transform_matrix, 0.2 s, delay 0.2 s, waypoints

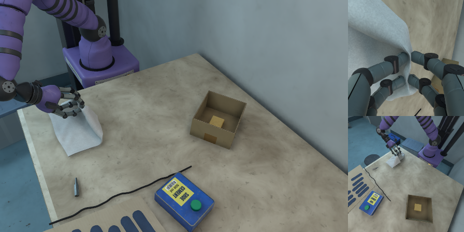R 398 -209 105, -4 76 -64, -3 64 77, 1, tips 18 -4 146, 18 13 147, -18 8 148, -18 -8 144. Camera 1158 -376 801, -55 44 -71, 56 83 8
matrix: -0.999 -0.032 -0.039 0.398 -0.050 0.643 0.764 -0.209 0.001 0.765 -0.644 0.105; gripper: 0.001; thumb: 0.018 -0.004 0.146; index: 0.018 0.013 0.147; middle: -0.018 0.008 0.148; ring: -0.018 -0.008 0.144

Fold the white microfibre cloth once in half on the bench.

matrix: -0.999 -0.026 -0.034 0.399 -0.043 0.494 0.869 -0.220 -0.006 0.869 -0.494 0.098; gripper: 0.000; thumb: 0.018 0.020 0.131; index: 0.018 -0.023 0.125; middle: -0.018 -0.028 0.123; ring: -0.018 0.022 0.126
